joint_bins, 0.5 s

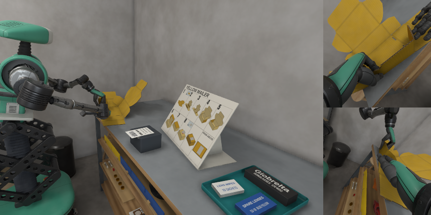R joints 39 86 -54 113 143 -41 -90, 414 -228 773, 10 35 -93, 27 89 37, 30, tips 55 104 74, 27 144 97, 5 154 102, -18 143 101, -40 123 85. L joints 61 33 -62 120 31 -85 52, 479 11 817, 0 0 -100, -94 33 0, 0, tips 20 -35 123, 20 -47 124, 5 -46 121, -12 -45 120, -27 -49 109. Torso joints 175. Base. Camera 114 -1310 1224, 54 79 -29, 83 -56 4

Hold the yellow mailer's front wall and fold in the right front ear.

134 117 130 117 117 116 136 79 128 128 128 128 128 128 127 128 128 130 127 131 128 128 128 128 128 128 128 128 128 128 0 128 128 129 128 128 128 127 128 129 128 128 128 128 128 128 128 128 128 128
